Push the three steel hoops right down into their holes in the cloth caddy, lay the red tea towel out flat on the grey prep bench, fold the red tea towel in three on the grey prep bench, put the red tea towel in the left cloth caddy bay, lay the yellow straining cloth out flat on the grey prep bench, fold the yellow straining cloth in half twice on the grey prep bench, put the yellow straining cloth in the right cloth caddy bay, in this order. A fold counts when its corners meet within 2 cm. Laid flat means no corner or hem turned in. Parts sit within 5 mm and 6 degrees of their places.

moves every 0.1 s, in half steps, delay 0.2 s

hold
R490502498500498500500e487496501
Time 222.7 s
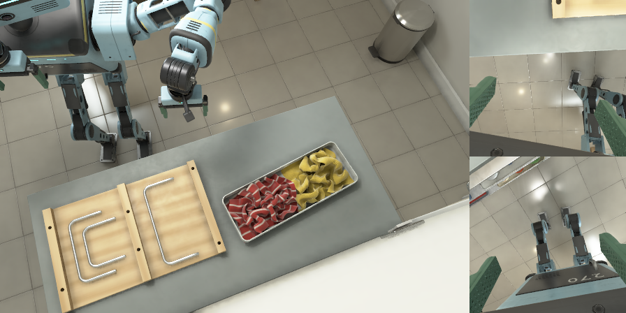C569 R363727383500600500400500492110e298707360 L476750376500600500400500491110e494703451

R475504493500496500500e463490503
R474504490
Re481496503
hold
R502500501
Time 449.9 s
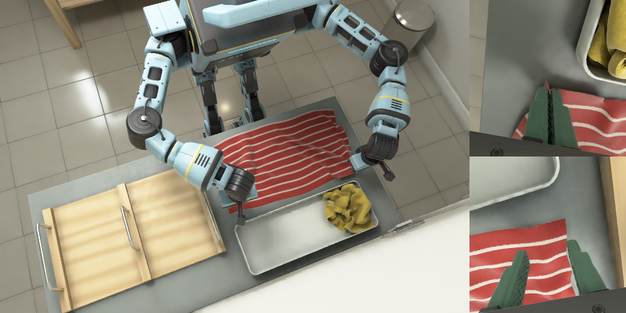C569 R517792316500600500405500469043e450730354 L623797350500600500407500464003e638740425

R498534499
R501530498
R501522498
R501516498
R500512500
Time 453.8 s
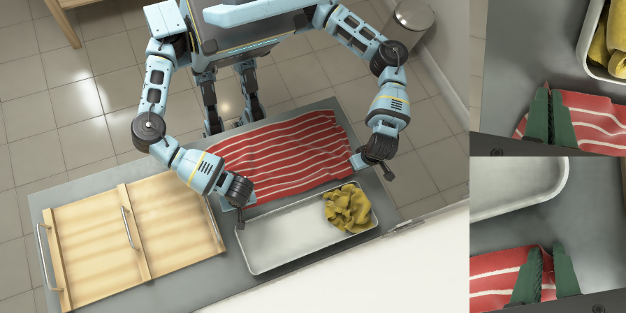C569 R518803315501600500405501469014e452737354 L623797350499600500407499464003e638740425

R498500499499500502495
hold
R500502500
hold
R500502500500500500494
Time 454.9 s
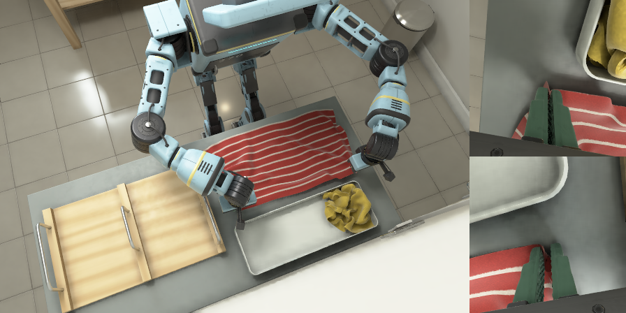C569 R518803315501600500405501469009e451737354 L623797350499600500407499464003e638740425

hold
hold
hold
R499494497 L502498501
R501488496 L502494501
R502482494 L502492501
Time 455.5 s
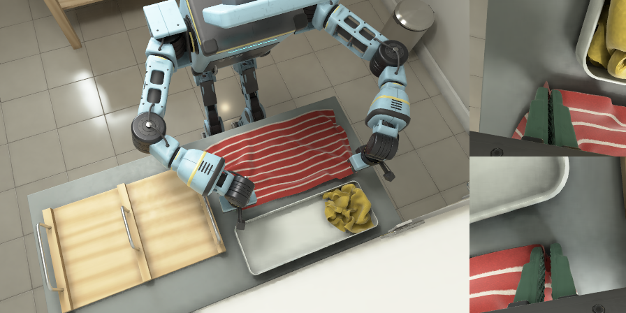C569 R518803315500600500405500469009e452737354 L623797350499600500407499464003e638740425

R504480495 L499492502
R504476495500498500500 L499490502e500488500
R504476495 L499490502
R503476497 L499492502
R503478497 L500494500
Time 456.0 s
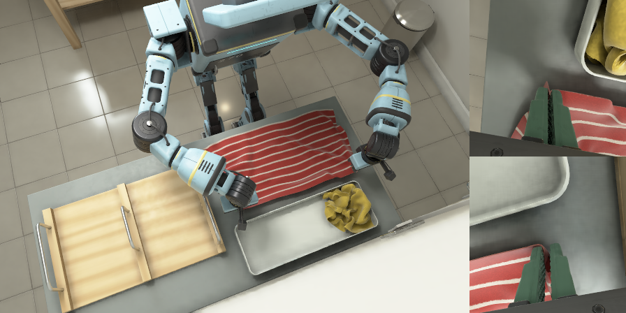C569 R518799314500600500405500469008e453735354 L623795350499600500407499464003e638738426

R501482496500498500500e504484501 L500492500
R501488498
hold
R500498500
hold
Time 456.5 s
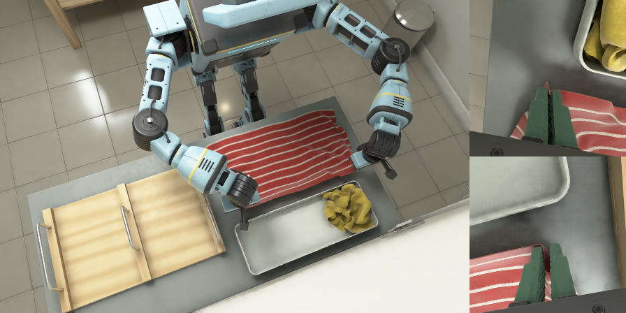C569 R519793313500600500406500467008e454732354 L623793350499600500407500464003e638737426

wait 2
R498498495 L504500500
R497498490 L506500500
L504500500
hold
R498500499
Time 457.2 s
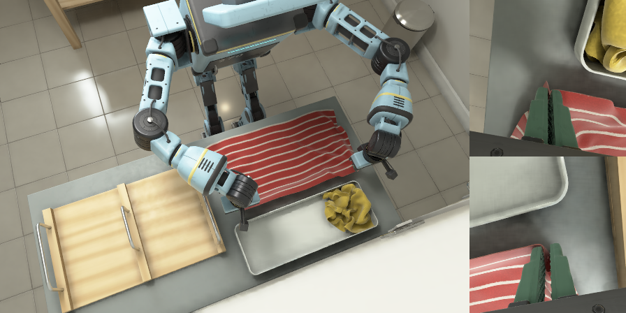C569 R519792312501600500406501467008e454731354 L623793350499600500407499464003e639737426

hold
hold
R494500498 L504500501
R493500497 L506500502
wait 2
L504500501501500498500
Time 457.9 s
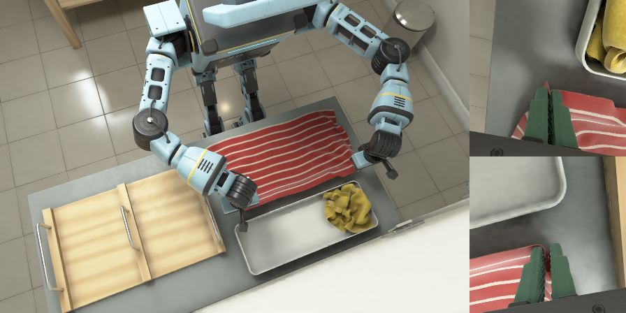C569 R519792312501600500406501467008e454732354 L624793350499600500407499464003e639737426

hold
hold
R493500495 L505500504
R491500495 L509500505
hold
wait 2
